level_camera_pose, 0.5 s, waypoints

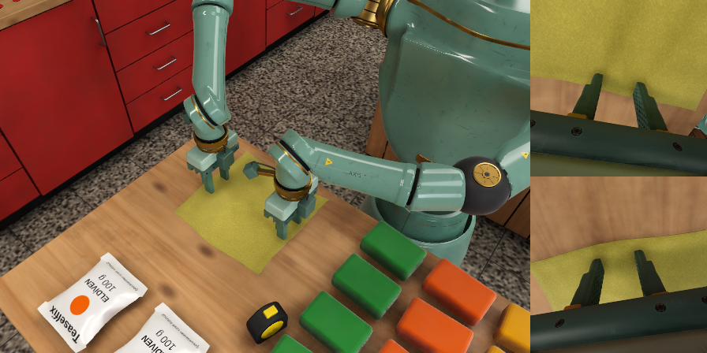R -107 735 629, 0 100 1, 61 -1 79, 40. L 51 731 505, 0 100 1, 62 -1 78, 40. Camera 750, 0 75 66, 100 0 0
R473684407500600501561499579040 L513683376500600501562499578040

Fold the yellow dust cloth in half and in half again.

R473686407500600500562500579030 L513685376500600500562500578030
